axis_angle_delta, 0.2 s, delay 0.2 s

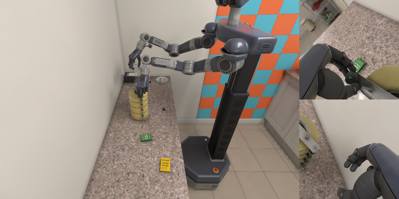R 639 -169 344, 0 0 -100, 77 64 0, 42, tips 15 19 125, 24 75 125, 6 75 125, -10 40 66, -21 39 60. L 580 102 257, 0 0 -100, -19 -98 0, 19, tips 16 -30 124, 24 -64 125, 6 -63 126, -10 -43 56, -22 -41 51. Base. Camera 474 1012 872, 4 -81 -58, -100 -3 -3

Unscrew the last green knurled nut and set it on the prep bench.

right position: 0.0 0.0 0.0; gripper: 4.2; thumb: 0.0 0.0 0.0; index: 0.0 0.0 0.0; middle: 0.0 0.0 0.0; ring: 0.0 0.0 0.0; little: 0.0 0.0 0.0
left position: 0.0 -0.1 0.1; gripper: 3.1; thumb: 0.0 0.7 0.0; index: 0.0 -0.7 0.0; middle: 0.0 -0.8 0.0; ring: 0.0 0.1 0.2; little: 0.1 0.1 0.1
base: 0.0 0.0 0.0
